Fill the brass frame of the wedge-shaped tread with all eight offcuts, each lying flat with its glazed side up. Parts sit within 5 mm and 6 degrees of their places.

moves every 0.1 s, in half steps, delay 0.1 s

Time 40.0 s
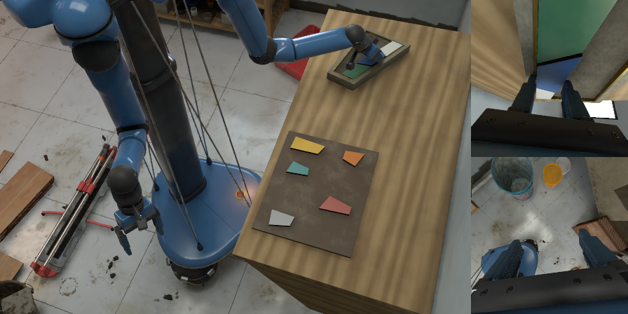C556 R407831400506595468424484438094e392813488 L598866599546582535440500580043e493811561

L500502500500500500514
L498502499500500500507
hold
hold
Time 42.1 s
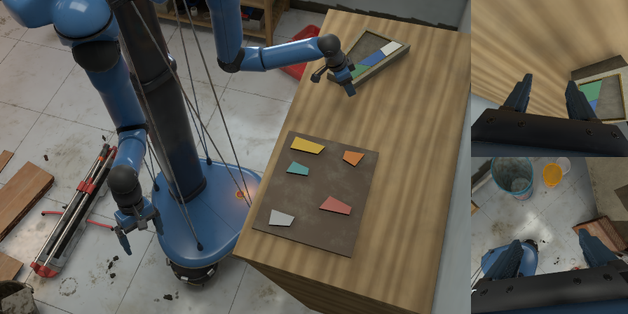C556 R407831399506595468424484438094e392813488 L564855547534594501483505598057e466814556

L441504410495524509500
L443506412497524503500
L440508413498524501500
L438508413497524503500
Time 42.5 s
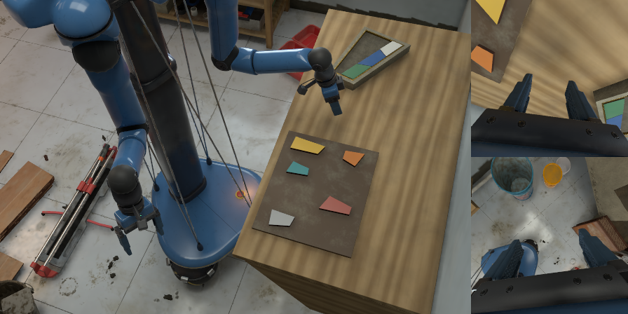C556 R407831399506595468424484438094e392813488 L553855530529596495498506600057e461813559

L439510411498524508500
L441512410500524513500
L444516408504522516500
L445518411507522519500
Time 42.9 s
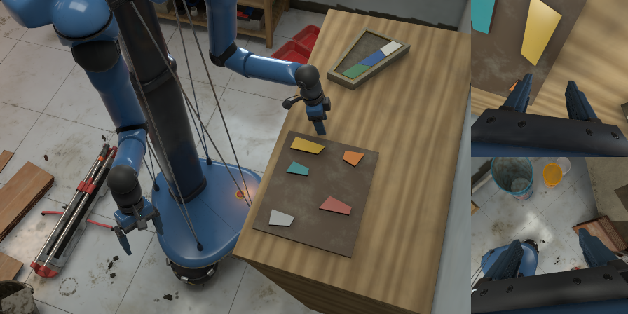C556 R407831400506595468424484438094e392813488 L538858508521597490518507598057e464813561

L445518413510524522500
L444518415512522522500
L450522423511518518500
L461526436509516513500
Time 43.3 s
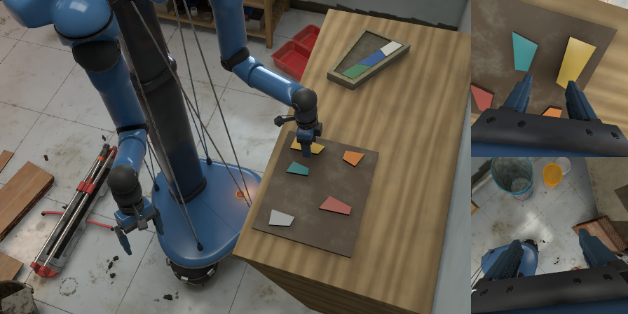C556 R407831399506595468424484438094e392813488 L526862490505600496533502595057e473814552

L473524457506512508500
L486520477503506505500
L495512490
hold
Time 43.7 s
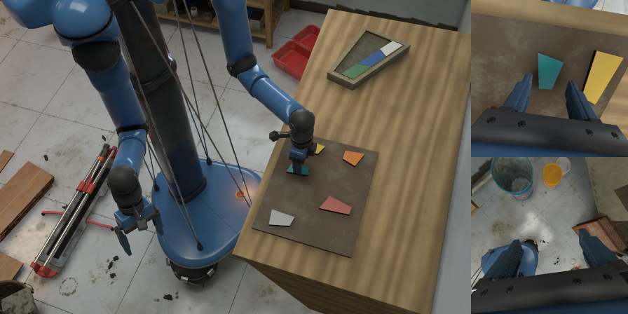C556 R407831399506595468424484438094e392813488 L521867482500600500539500592057e476813547

hold
hold
L500510500
L500520500
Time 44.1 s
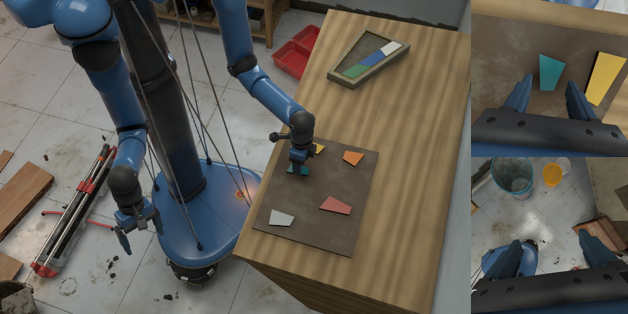C556 R407831400506595468424484438094e392813488 L521867482500600500539500592057e476813547

L500524500
L500524500
L500518500
L500510500
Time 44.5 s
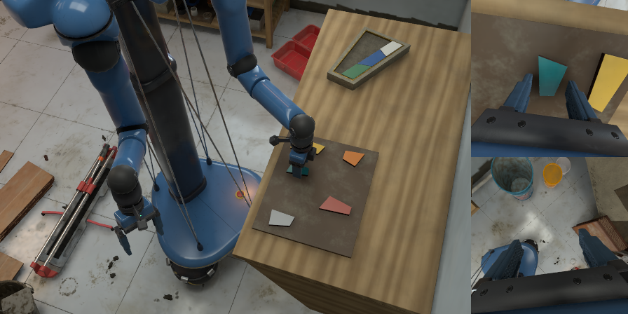C556 R407831399506595468424484438094e392813488 L521872481500600500539500592057e476813548

L500504500
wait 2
L499500502500500500460
L500500500500500500460
L500500500500500500460
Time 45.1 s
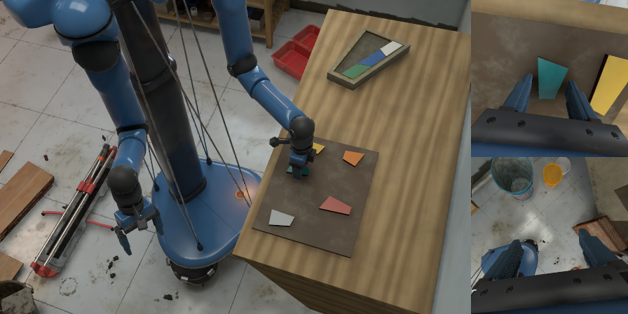C556 R407831399506595468424484438094e392813488 L521874482500600500539500592057e476813548

hold
L500498500500500500460
L500498500500500500490
L500496500498500499490
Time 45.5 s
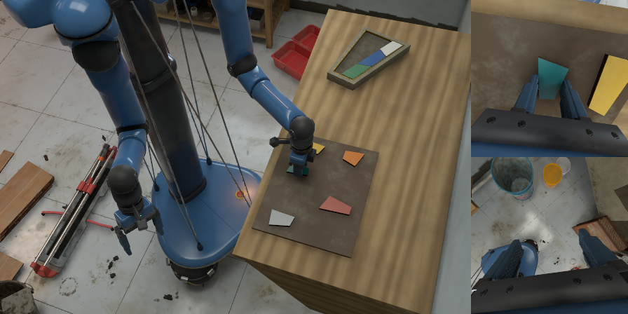C556 R407831399506595468424484438094e392813488 L521874481500600500539500592038e476813548

L499490502498500499490
L499480502
L500468500
L501466498
